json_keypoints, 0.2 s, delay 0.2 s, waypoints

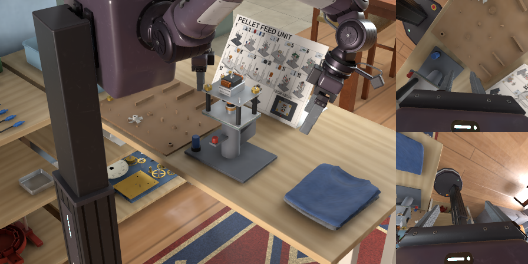R 271 -439 1208, -36 17 -92, -73 -67 16, 110. L 409 208 956, -1 -1 -100, 63 78 -1, 38. Base. Camera -538 -1252 1914, 45 70 -55, 84 -55 -1
{"right": {"points": [314.8, -459.7, 1318.3, 318.4, -395.4, 1197.9, 224.0, -482.2, 1219.0]}, "left": {"points": [409.6, 209.0, 1076.4, 427.1, 230.9, 956.2, 390.9, 185.8, 956.6]}, "base": [0.0, 0.0, 0.000]}

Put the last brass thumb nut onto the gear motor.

{"right": {"points": [314.6, -459.5, 1318.2, 317.9, -395.8, 1197.6, 224.0, -483.1, 1218.9]}, "left": {"points": [402.6, 216.1, 1068.9, 416.9, 240.9, 948.8, 388.2, 190.6, 949.0]}, "base": [-0.6, -0.5, 0.000]}
